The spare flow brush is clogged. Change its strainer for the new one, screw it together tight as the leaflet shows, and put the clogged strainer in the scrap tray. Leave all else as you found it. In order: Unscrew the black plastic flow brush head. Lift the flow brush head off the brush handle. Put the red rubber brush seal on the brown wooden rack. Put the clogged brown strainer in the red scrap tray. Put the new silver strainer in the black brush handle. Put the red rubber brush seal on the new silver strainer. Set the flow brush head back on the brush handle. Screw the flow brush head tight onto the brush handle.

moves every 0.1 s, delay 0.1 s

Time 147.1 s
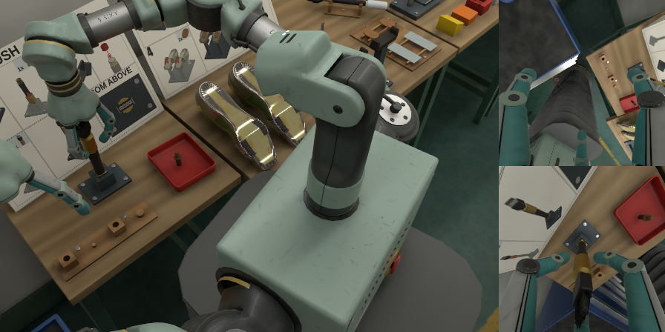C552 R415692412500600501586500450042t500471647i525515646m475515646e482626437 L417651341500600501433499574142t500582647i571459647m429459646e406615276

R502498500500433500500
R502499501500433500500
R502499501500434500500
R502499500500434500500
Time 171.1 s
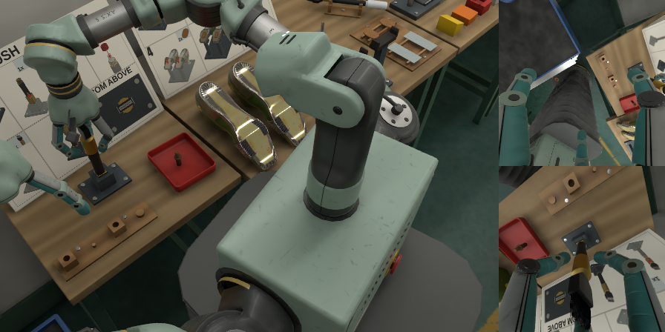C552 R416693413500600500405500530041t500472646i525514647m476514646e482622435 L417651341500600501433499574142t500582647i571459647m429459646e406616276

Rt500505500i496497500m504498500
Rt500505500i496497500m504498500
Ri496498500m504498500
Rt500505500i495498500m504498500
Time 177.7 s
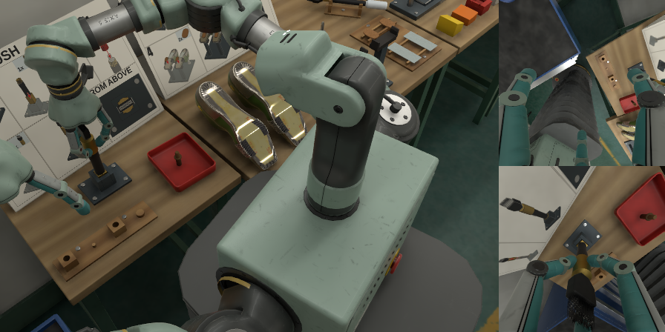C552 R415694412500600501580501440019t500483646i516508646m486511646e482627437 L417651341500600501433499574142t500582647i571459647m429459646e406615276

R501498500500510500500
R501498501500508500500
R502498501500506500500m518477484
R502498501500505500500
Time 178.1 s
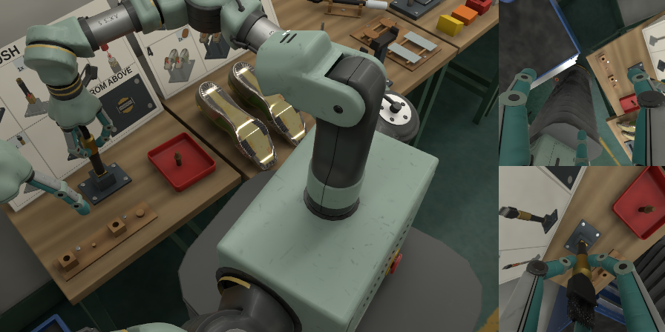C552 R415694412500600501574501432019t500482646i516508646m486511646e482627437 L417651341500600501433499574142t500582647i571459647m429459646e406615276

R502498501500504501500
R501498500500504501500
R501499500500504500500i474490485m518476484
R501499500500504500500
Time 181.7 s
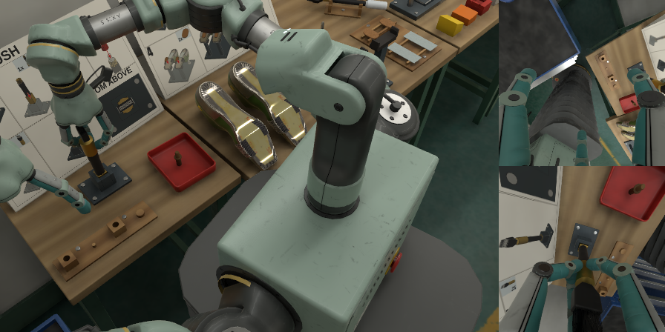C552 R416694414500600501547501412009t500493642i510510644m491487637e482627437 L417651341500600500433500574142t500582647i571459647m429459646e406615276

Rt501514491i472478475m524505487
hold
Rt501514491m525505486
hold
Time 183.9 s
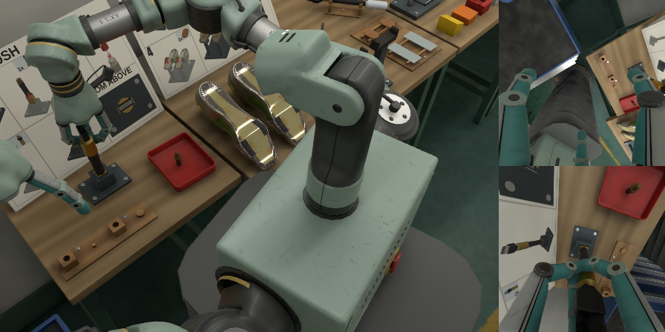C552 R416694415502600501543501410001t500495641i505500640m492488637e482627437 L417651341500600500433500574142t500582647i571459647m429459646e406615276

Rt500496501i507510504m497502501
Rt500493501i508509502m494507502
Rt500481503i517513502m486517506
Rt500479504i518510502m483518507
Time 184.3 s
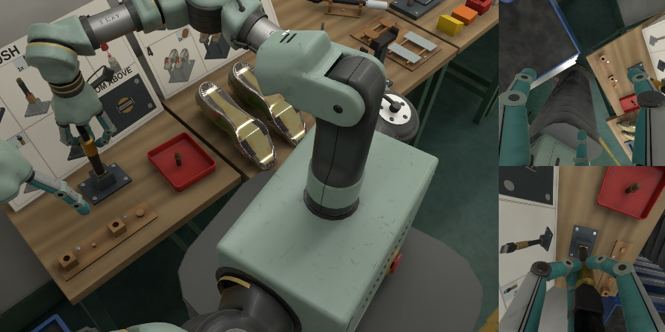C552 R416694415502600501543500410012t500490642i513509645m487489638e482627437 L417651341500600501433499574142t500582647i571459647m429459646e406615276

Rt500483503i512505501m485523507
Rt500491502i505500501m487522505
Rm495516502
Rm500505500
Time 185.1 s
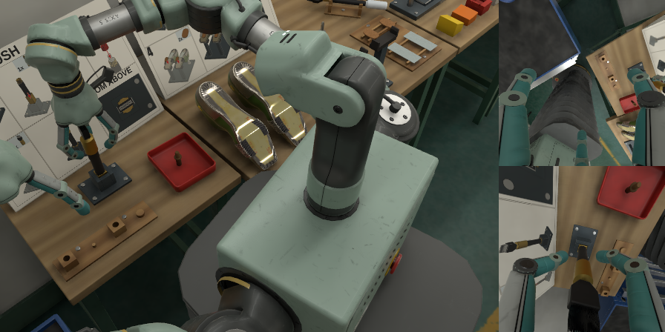C552 R416694414502600501543500410050t500468647i529517647m471517646e482627437 L417651341500600501433499574142t500582647i571459647m429459646e406615276

hold
hold
R500497495500499501500m501500500
R499496491499499502500t500501500i499499500
R498495490t500504499i494496498m505497499
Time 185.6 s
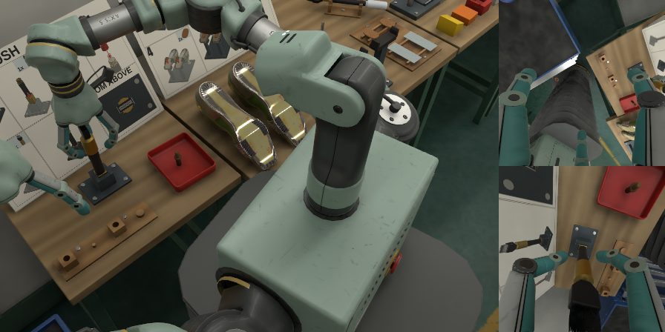C552 R416694414502600501543500410050t500467647i529517647m471516646e482627437 L417651341500600501433499574142t500582647i571459647m429459646e406615276

R499496492t500502500i498499500m501499500
R500497494t500505499i494497498m506497498
R501497496500500501500t500499501i502501501m499501501
hold
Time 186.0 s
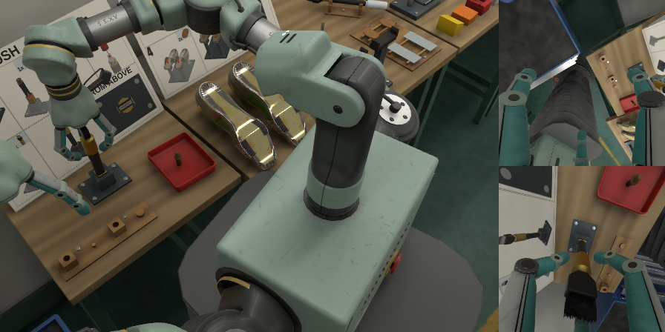C552 R415693411500600500544500410043t500470646i525515646m474515646e481627436 L417651341500600501433499574142t500582647i571459647m429459646e406615276

hold
Rt500499500
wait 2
Rt500501500i499499500m501499500
R502499502i499500500
R503499503t500505499i493496498m507496498
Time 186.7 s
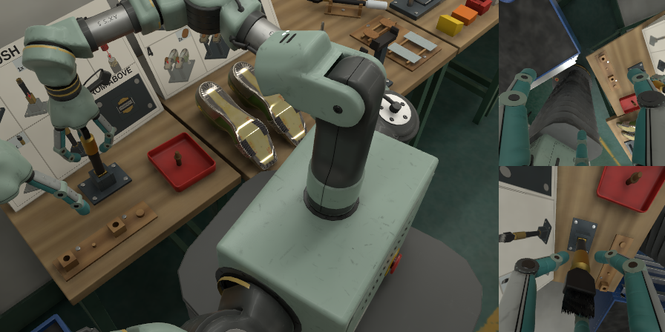C552 R415693411499600501544501410045t500469647i527515647m474515647e482627436 L417651341500600501433499574142t500582647i571459647m429459646e406615276

R503499505t500502500i498499500m502499500
R503499504t500506499i493496498m507496498
R502499504500500499500t500500501i501501501m499501501
Rt500499500
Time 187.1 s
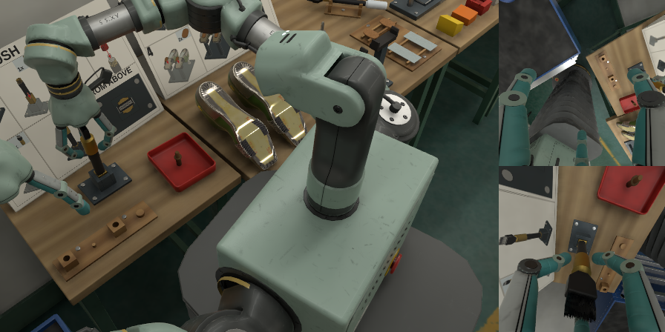C552 R415693412499600501544501410035t500474646i522512646m478513646e482627437 L417651341500600501433499574142t500582647i571459647m429459646e406615276

Rm497502501
hold
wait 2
Rt500505500i495497500m505497500
hold
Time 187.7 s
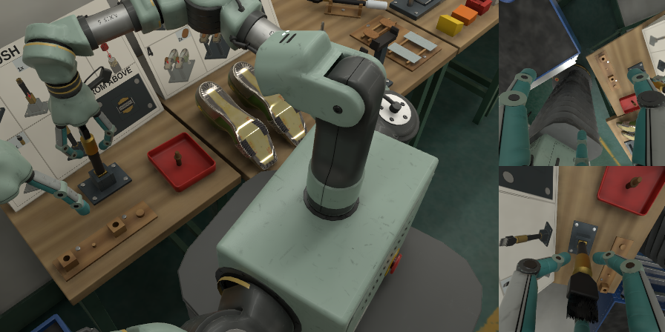C552 R415693413500600501544500410040t500472646i524514647m476514647e482627437 L417651341500600501433499574142t500582647i571459647m429459646e406615276

hold
Rt500505500i495497499m505497499
Ri495497500m505497500
Rt500504500
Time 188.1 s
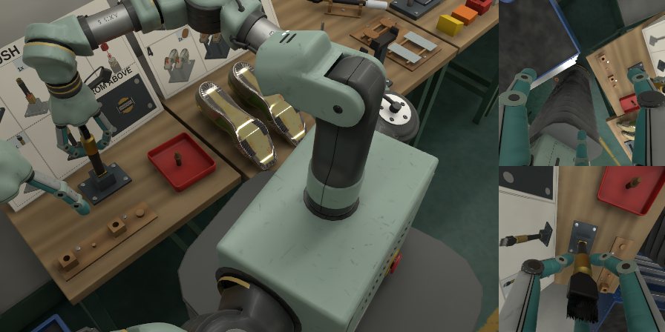C552 R415693413500600501544500410028t500477646i519511647m481511647e482627437 L417651341500600501433499574142t500582647i571459647m429459646e406615276

Rt500505500i498499500m504497500
Rt500503499i496498498m504498498
Rt500507496i489494494m510494494
Rt500511494i483490490m516491490
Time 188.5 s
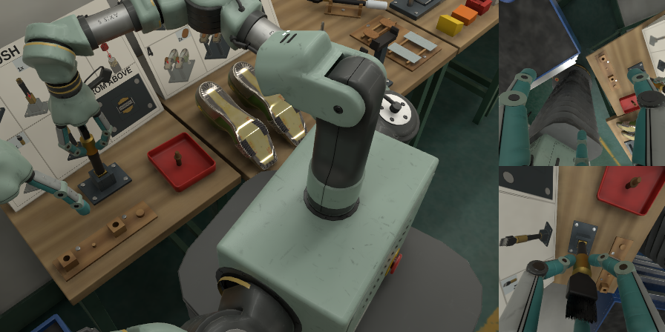C552 R415693413500600501544500410023t500481647i517510647m484510647e482627437 L417651341500600501433499574142t500582647i571459647m429459646e406615276

Rt500508496i488493494m512493494
hold
Ri489495495
Rm511494494
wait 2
Rt500512495i484492491m516491491
Rt500513494i482491490m517490490
R502498500500502501500
R502498500500505501500m518490490
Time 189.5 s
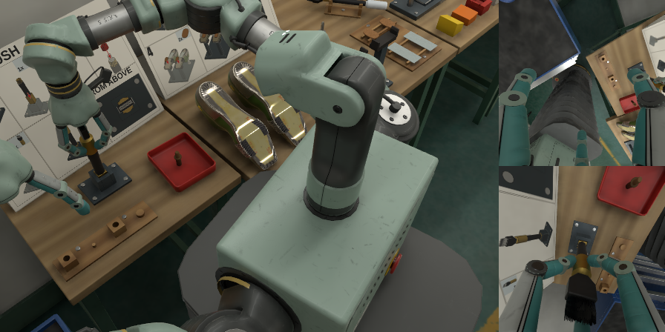C552 R415693413500600501544500410020t500482646i515509646m484509646e482627437 L417651341500600501433499574142t500582647i571459647m429459646e406615276

R502498500500507500500
R502498500500508500500
R502498500500508500500
R502498500500508500500i482492490
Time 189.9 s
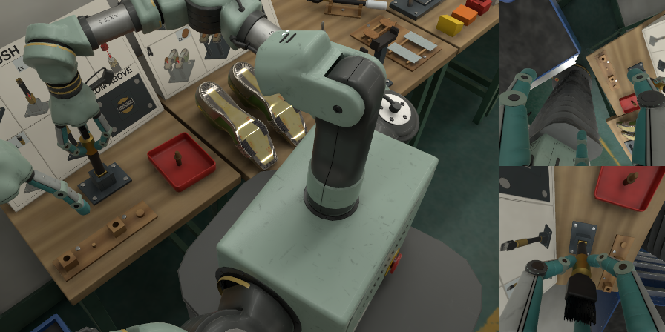C552 R415693413500600501537500407020t500482646i516508646m485510646e482627437 L417651341500600501433499574142t500582647i571459647m429459646e406615276

R502498500500508500500t500513494i480492490m518488489
R502498500500508500500t500515492i478491487m520487487
R502498500500508500500t500517491i475490485m522485485
R502498500500508500500t500518491i473490484m523484484
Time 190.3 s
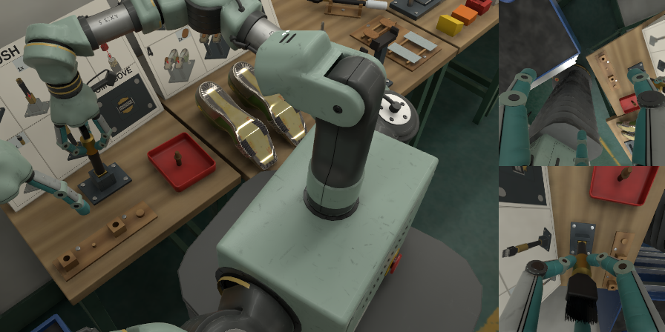C552 R415693413501600501529500404020t500482645i517507646m486510646e482627437 L417651341500600501433499574142t500582647i571459647m429459646e406615276

R502498500500508501500i473491484m522483484
R502498500500508501500
R502498500500508500500
R502498500500508500500i472493483m521482484
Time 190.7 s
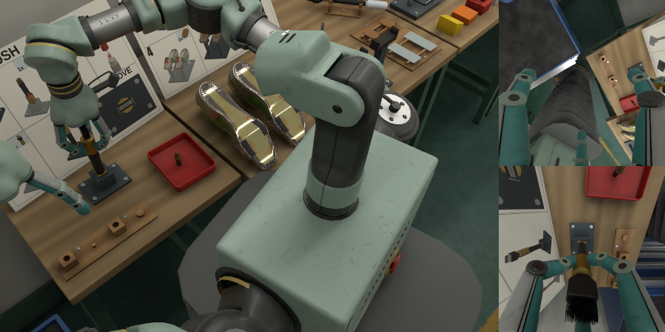C552 R415693413500600500521500402019t500482645i517506646m487511646e482628437 L417651341500600501433499574142t500582647i571459647m429459646e406615276

R502498500500506500500
R502498500500505500500i471494484m520481484
R502498500500504500500
R502498500500504500500
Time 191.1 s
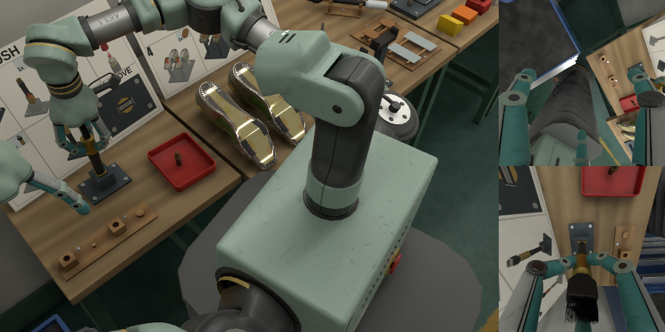C552 R415693413501600500515500401019t500482645i517506646m487511646e482628437 L417651341500600501433499574142t500582647i571459647m429459646e406615276

Ri470495483m519480484
R502498500500503501500
R502498500500503501500i470496483m518479484
R502498501500504500500
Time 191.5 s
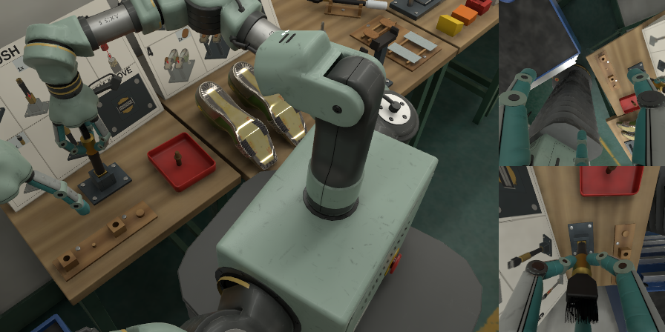C552 R415693413500600501512501401019t500482646i517506646m487511646e482628437 L417651341500600501433499574142t500582647i571459647m429459646e406615276

R502498501500504500500
R502498500500504500500t501517491i469497483m518478484
hold
R502498500500504500500
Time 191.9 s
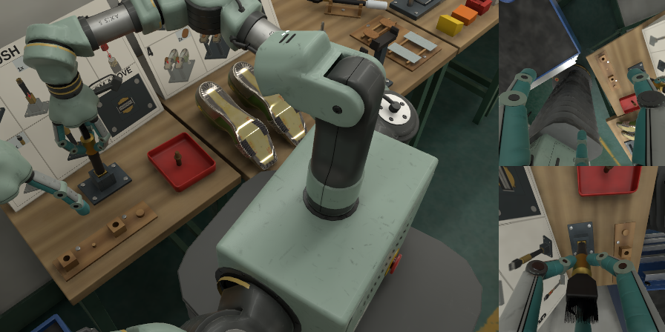C552 R415693413500600501509501400019t500482646i517507646m487511646e482628437 L417651341500600501433499574142t500582647i571459647m429459646e406615276

R502499500500500500500t501517491i469497483m517477484
R502499500500499500500t501518491i473492484
hold
hold
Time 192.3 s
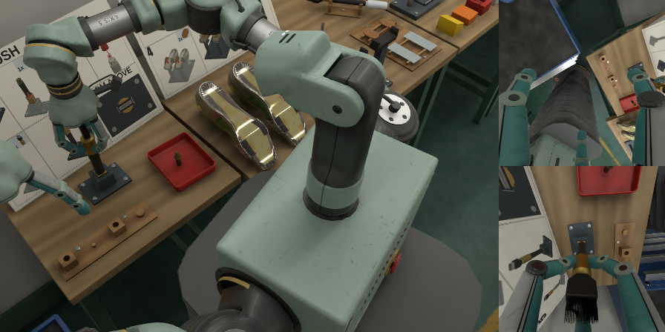C552 R415693413501600501510501400019t500482646i514511646m487511645e482628437 L417651341500600501433499574142t500582647i571459647m429459646e406615276

Rt501518491m516476485
Rt501511495i484494492m513488492
Rt500502499i497499499m502497499
Rt500499500i501501500m499501500
Rt500498500i501502500m497501500
Rt500497500i502502500m497501500
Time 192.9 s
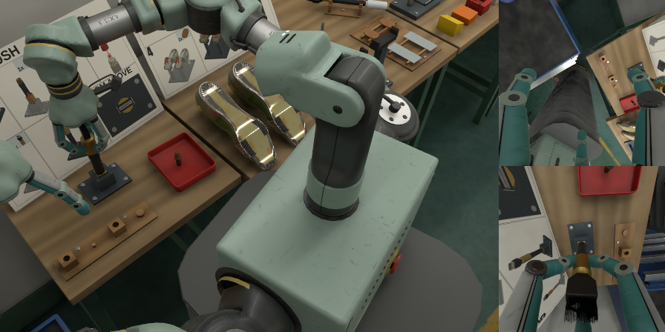C552 R415693413501600501510501400022t500481646i515511646m487512646e482628437 L417651341500600501433499574142t500582647i571459647m429459646e406615276

Rt500494500i506503500m493502500
Rt500485500i514506500m484506500
Ri513506500m486505500
Ri510504500
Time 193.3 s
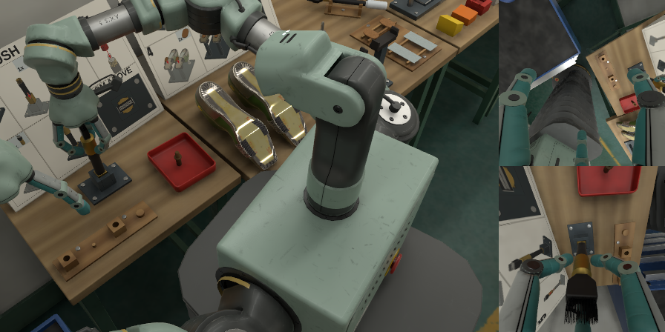C552 R415694413501600501509501400035t500474646i521514646m480515646e482628437 L417651341500600501433499574142t500582647i571459647m429459646e406615276

Rt500497500
hold
hold
Ri501500500
hold
Rm499500500
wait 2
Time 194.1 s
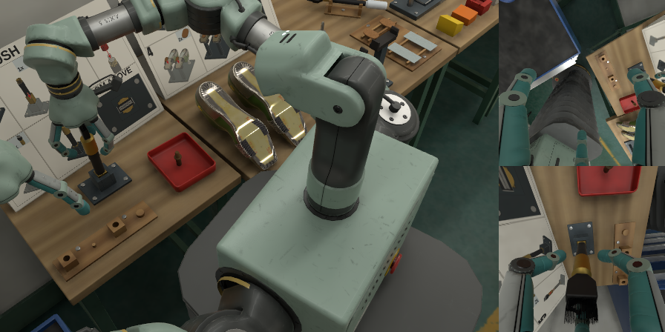C552 R415693413501600501509501400056t500464646i531518646m469518646e482628437 L417651341500600501433499574142t500582647i571459647m429459646e406615276

R502493500t500499500
R502488500
R502479500
R502473501t500495500i504502500m496502500
R502465500
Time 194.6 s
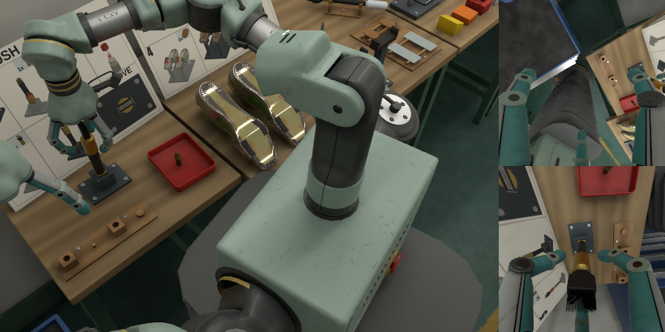C552 R415691413500600501509501400056t500464646i531518646m469518646e482626437 L417651341500600501433499574142t500582647i571459647m429459646e406615276

R502458500i504502500m496502500
R504452500t500493500i507504500m493504500
R506448502t500496500i504503500m496502500
R511446505500501500500t500489500i510506500m489506500
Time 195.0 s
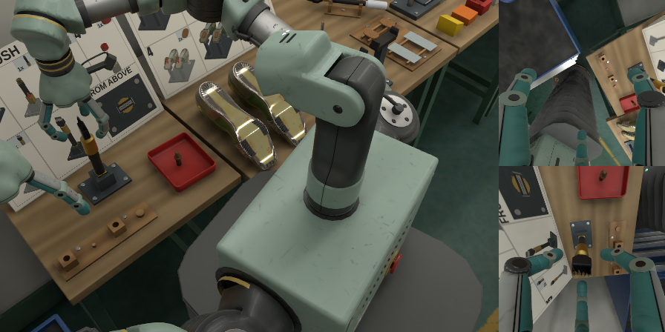C552 R416676413500600501509501400070t500457646i537521646m463522646e484616434 L417651341500600501433499574142t500582647i571459647m429459646e406615276

R516447507500502500500t500497500i504502500m496502500
R523451511500503500500t500490500i510505500m490505500
R530456514500503500500t500497500i503502500m497502500
R537464517500504500500t500489500i510506500m491505500
